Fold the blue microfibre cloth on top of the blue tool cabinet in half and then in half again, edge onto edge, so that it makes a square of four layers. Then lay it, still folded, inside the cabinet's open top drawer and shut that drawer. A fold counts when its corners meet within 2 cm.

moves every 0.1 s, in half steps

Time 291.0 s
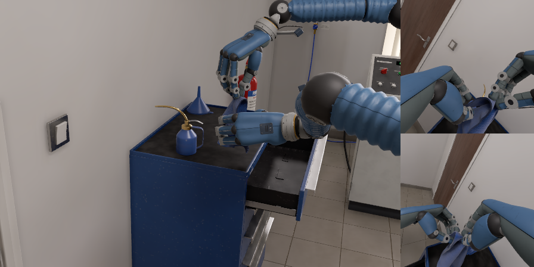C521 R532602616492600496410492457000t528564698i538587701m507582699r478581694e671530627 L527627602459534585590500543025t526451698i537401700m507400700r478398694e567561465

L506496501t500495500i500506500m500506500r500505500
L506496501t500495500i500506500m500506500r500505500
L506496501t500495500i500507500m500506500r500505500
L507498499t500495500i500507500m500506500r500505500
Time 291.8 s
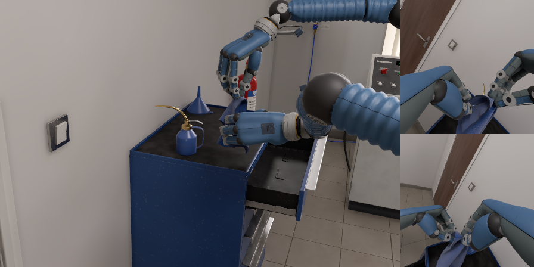C521 R532602616492600496410492457000t528564698i538587701m507582699r478581694e671530627 L528627603459534585590500543000t527441699i537415701m507416700r478411694e568561466

Lt500493499m500506499r500505500
Lt500491497i500508497m500502499r500507500
Lt502479493i499515495m500504498
Lt503467488i498521492m500507496
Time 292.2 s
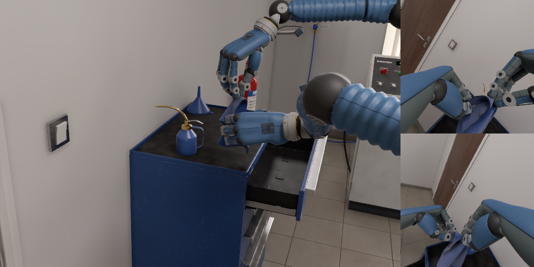C521 R532602616492600496410492457000t528564698i538587701m507582699r478581694e671530627 L528627603459534585590500543000t526439698i537416701m507419699r478419694e568561466

Lt504464486i498524490m501508496
hold
hold
hold
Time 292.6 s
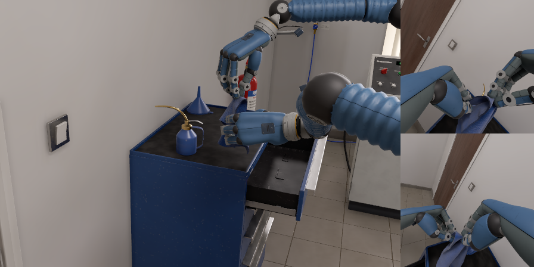C521 R532602616492600496410492457000t528564698i538587701m507582699r478581694e671530627 L528627603459534585590500543000t526438698i537416701m508420699r478419694e568561466

Lm500507496
hold
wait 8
R505498509496500498500 L503482499495498497500
R506502520493498497500 L504468500487498494500
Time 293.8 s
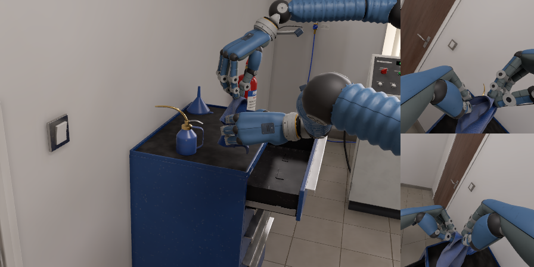C521 R532602616493600496410492457000t528564698i538587701m507582699r478581694e671530627 L528627603459535584590500543000t526438698i537416701m507420698r478419694e568561466

R506506534491498496500 L507446503478496490500
R507508536489498495500 L510436507472496485500
R509508537489500495500 L509424509468496483500
R509508537489500495500 L510422507466496482500
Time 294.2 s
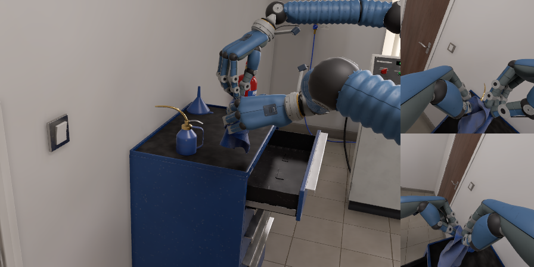C521 R533604622496599489411491456000t528564698i538587701m507582699r478581694e669535628 L529618604461550577589500546000t526438698i537416701m507420698r478419694e571551467

R508506535489500495500 L508424506468496483500
R506506534491500496500 L510428507472496485500
R506506529492500494500 L508442506476498489500
R507506528494500495500 L507458503484498492500
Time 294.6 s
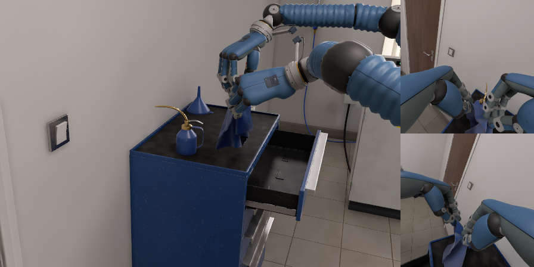C521 R534606629498598482411491456000t528564698i538587701m507582699r478581694e665539629 L531607605465568565588499548000t526438698i537416701m507420698r478419694e577544470

R506502516 L503474499492500498500
hold
hold
L502496492502500501500
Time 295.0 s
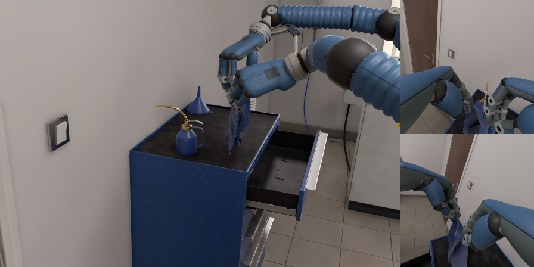C521 R535607631500598480411491456000t528564698i538587701m507582699r478581694e664540629 L531604606466571561588500548000t526438698i537416701m507420698r478419694e579543472

hold
hold
hold
hold
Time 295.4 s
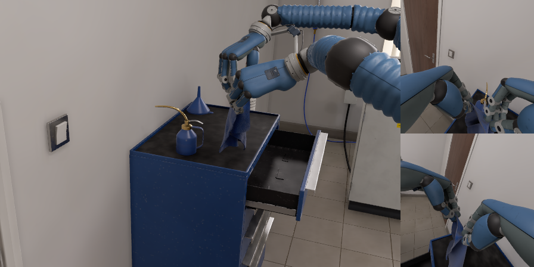C521 R535607631500598481411491456000t528564698i538587701m507582699r478581694e664540629 L531604606466571562588500548000t526438698i537416701m507420698r478419694e579543472

hold
hold
R502496496500500500500
hold
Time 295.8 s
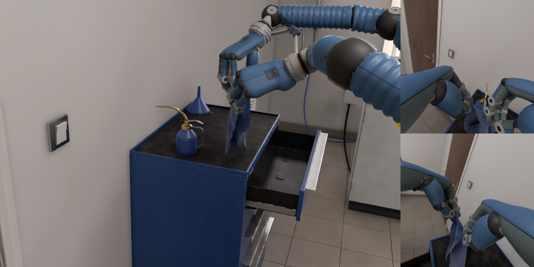C521 R535607631500598481411491456000t528564698i538587701m507582699r478581694e664540629 L531604606466571562588500548000t526438698i537416701m507420698r478419694e579543471

hold
hold
hold
hold
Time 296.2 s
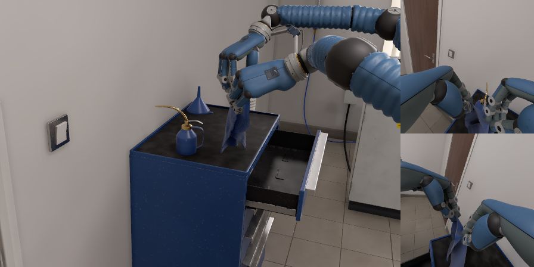C521 R534607631500598480411491456000t528564698i538587701m507582699r478581694e663540629 L531604606466571562588500548000t526438698i537416701m507420698r478419694e579543471

hold
hold
hold
hold
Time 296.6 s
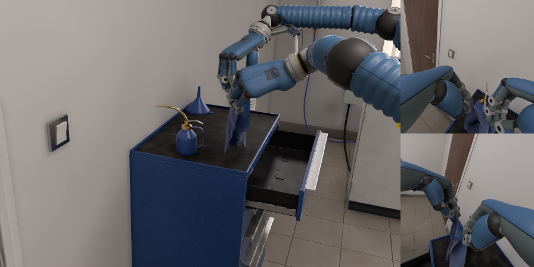C521 R534607631500598480411491456000t528564698i538587701m507582699r478581694e663540629 L531604606466571562588500548000t526438698i537416701m507420698r478419694e579543471

hold
hold
hold
hold
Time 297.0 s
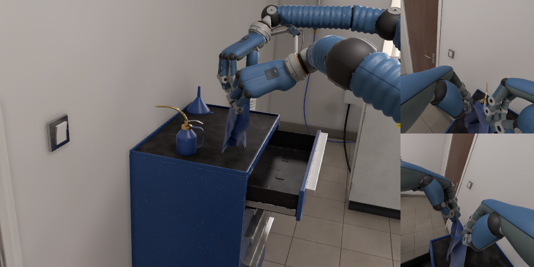C521 R534607631500598480411491456000t528564698i538587701m507582699r478581694e663540629 L531604606466571562588500548000t526438698i537416701m507420698r478419694e579543471

hold
hold
hold
hold
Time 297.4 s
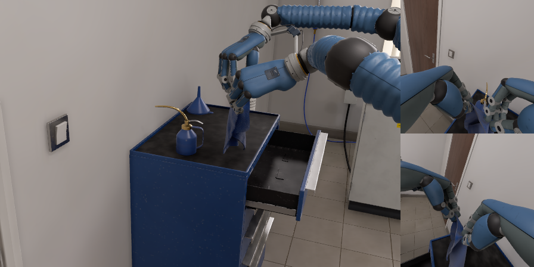C521 R534607631500598480411491456000t528564698i538587701m507582699r478581694e663540629 L531604606466571562588500548000t526438698i537416701m507420698r478419694e579543471

hold
hold
hold
hold
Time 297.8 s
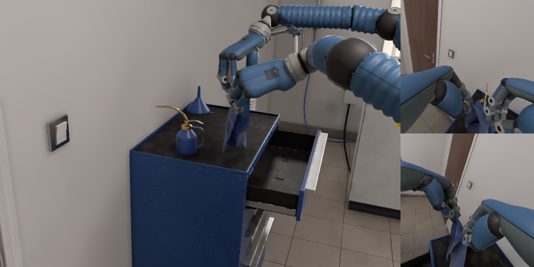C521 R534607631500598480411491456000t528564698i538587701m507582699r478581694e663540629 L531604606466571562588500548000t526438698i537416701m507420698r478419694e579543471

hold
hold
hold
hold
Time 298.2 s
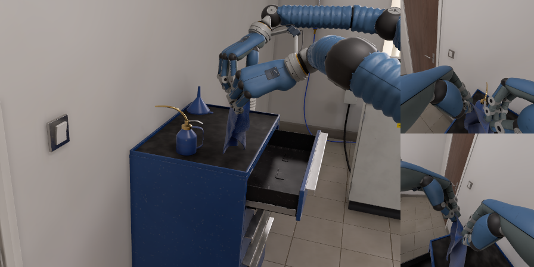C521 R534607631500598480411491456000t528564698i538587701m507582699r478581694e663540629 L531604606466571562588500548000t526438698i537416701m507420698r478419694e579543471

hold
hold
hold
hold
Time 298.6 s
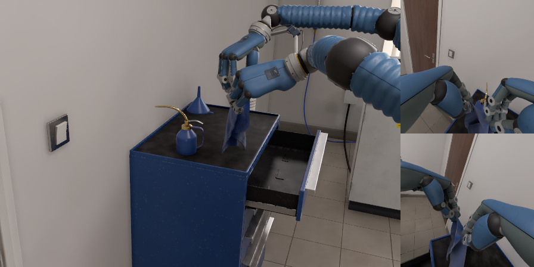C521 R534607631500598480411491456000t528564698i538587701m507582699r478581694e663540629 L531604606466571562588500548000t526438698i537416701m507420698r478419694e579543471

hold
hold
hold
hold
hold
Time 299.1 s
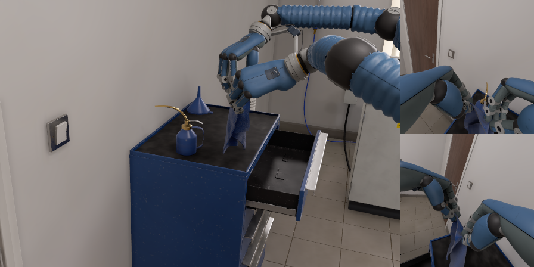C521 R534607631500598480411491456000t528564698i538587701m507582699r478581694e663540629 L531604606466571562588500548000t526438698i537416701m507420698r478419694e579543471

hold
Rt502524491i498485494m500497498r500504500
Rt500505497i498498498m500507500r500511500
Rt499491500i499510500m500513501r500515500
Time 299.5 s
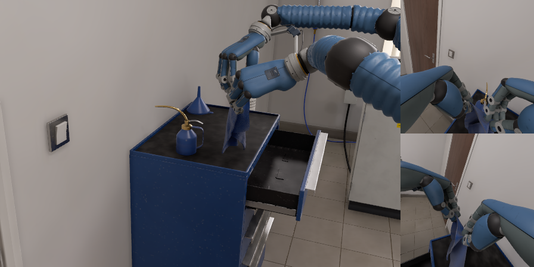C521 R534607631500598480411491456000t526564698i537589701m507586699r478588694e663540629 L531604606466571562588500548000t526438698i537416701m507420698r478419694e579543471

Rt499489500i499508499m500513501
Rt500488501i499507499m500509501
Rt500495500i500502499m500502500
Rt500499500
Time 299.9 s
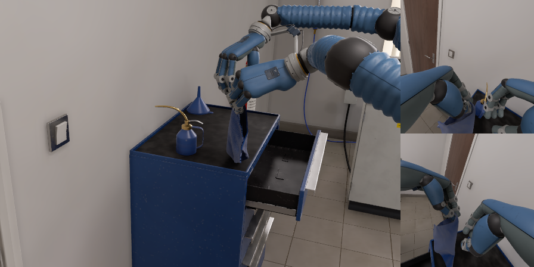C521 R534607631500598481411491456018t526553698i537597699m507597700r478596694e663540629 L531604606466571562588500548000t526438698i537416701m507420698r478419694e579543471

Rt500501500i500499500
Rt500501500
hold
hold
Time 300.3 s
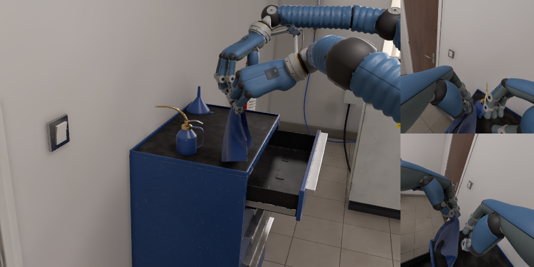C521 R534607631500598481411491456017t526553698i537596699m507596700r478596694e663540629 L531604606466571562588500548000t526438698i537416701m507420698r478419694e579543471

hold
hold
hold
hold
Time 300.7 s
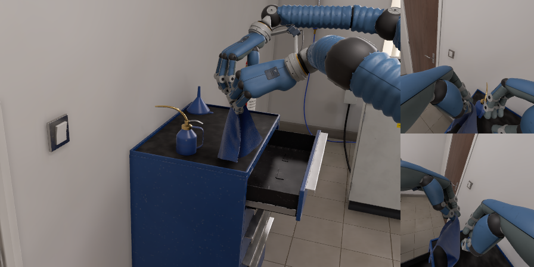C521 R534607631500598481411491456017t526553698i537596699m507596700r478596694e663540629 L531604606466571562588500548000t526438698i537416701m507420698r478419694e579543471

hold
R512492512493500501500t500498500i500502500m500502500r500502500 L502490496499504502500
R522490534486500502500t500490500i500511500m500510500r500511500 L504486497496508505500
R535486563474498503500t500484500i500517500m500516500r500517500 L503478499493514506500
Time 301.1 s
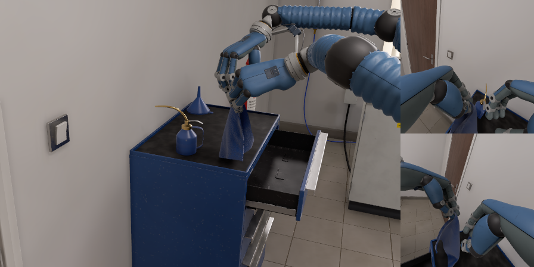C521 R536606634499597476411488456029t526548698i537603699m507602699r478603694e664542630 L531603605466571562589502546000t526438698i537416701m507420698r478419694e579542471

R542488579465498504500 L504476502490518507500
R547490579461504504500m500507500 L503472504489520508500
R548496568459510503500 L502470501489522510500
R545502550462518500500 L504468502489524510500
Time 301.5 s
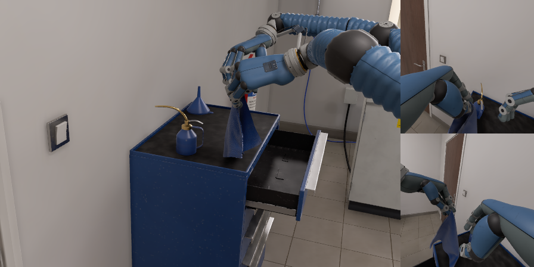C521 R543604647495589454411475463050t526537698i537613699m507613699r478614694e661552632 L531599607470574560594510534000t526438698i537415701m507420698r478419694e578539468

R544506534465524499500 L503464499489526510500
R538510518468528498500 L504464500486526511500
R536512508470532497500 L503464499486526511500
R532514502472534498500e580536526 L504466502486526511500
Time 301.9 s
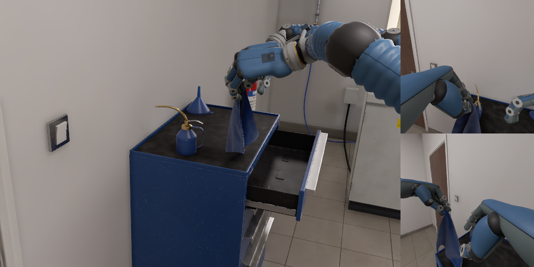C521 R549606650487578439406471484050t526537698i537613699m507613699r478614694e671559636 L532594608475577558597519517000t526437698i537415701m507420698r478419694e576534464

R529514498475536497500e590536524 L503466504489526510500
R529516496474536499500 L503466504489526510500
R528516493474536499500 L501468503489526510500
R530516492474536499500 L502468501488526512500
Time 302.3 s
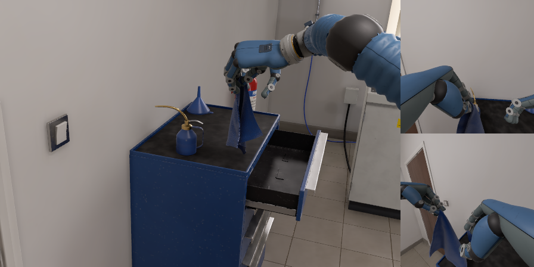C521 R552609649474568432404472509050t526537698i537613699m507613699r478614694e690564641 L532589609479581555597526500000t526437698i537415701m507420698r478419694e575531460

R530516492474536499500 L504466502488526512500
R530516492472536498500 L504464502488526512500
R530516492472534498500 L503464504489526510500
R528516491472534498500 L503468504489526510500e495512502
